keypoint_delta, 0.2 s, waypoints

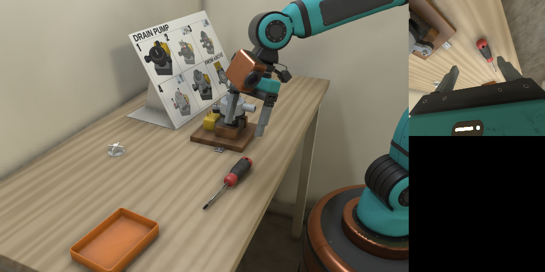R 92 414 822, -25 94 -24, 68 -2 -74, 88. Camera 526, 0 48 88, 100 0 0

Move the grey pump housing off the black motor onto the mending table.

R487435531561508566465510524
